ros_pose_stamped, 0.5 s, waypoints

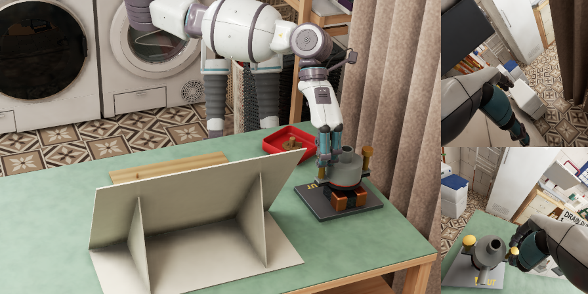R 879 45 141, -1 1 -100, 100 -1 -1, 16, tips 21 40 153, 34 77 154, 9 77 154. L 572 775 199, 0 0 -100, -100 0 0, 119, tips 21 13 152, 30 -130 154, 6 -130 154. Camera 2231 -368 1035, -84 11 -53, 12 99 2
right_pose: {position: {x: 0.8787, y: 0.0453, z: 0.1413}, orientation: {x: -0.711, y: -0.703, z: -0.002, w: 0.006}}
right_gripper: {position: 0.0163}
right_thumb: {thumb_x: 0.0208, thumb_y: 0.0401, thumb_z: 0.1525}
right_index: {index_x: 0.0339, index_y: 0.0766, index_z: 0.1544}
right_middle: {middle_x: 0.0087, middle_y: 0.0769, middle_z: 0.1539}
left_pose: {position: {x: 0.5719, y: 0.7752, z: 0.1987}, orientation: {x: 0.707, y: -0.707, z: 0.000, w: 0.000}}
left_gripper: {position: 0.1190}
left_thumb: {thumb_x: 0.0214, thumb_y: 0.0135, thumb_z: 0.1519}
left_index: {index_x: 0.0300, index_y: -0.1296, index_z: 0.1536}
left_middle: {middle_x: 0.0058, middle_y: -0.1301, middle_z: 0.1545}

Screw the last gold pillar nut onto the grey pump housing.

right_pose: {position: {x: 0.8789, y: 0.0464, z: 0.1412}, orientation: {x: -0.947, y: -0.320, z: -0.003, w: 0.000}}
right_gripper: {position: 0.0018}
right_thumb: {thumb_x: 0.0240, thumb_y: 0.0626, thumb_z: 0.1448}
right_index: {index_x: 0.0320, index_y: 0.0638, index_z: 0.1504}
right_middle: {middle_x: 0.0086, middle_y: 0.0651, middle_z: 0.1490}
left_pose: {position: {x: 0.5722, y: 0.7756, z: 0.1988}, orientation: {x: 0.707, y: -0.707, z: 0.000, w: 0.000}}
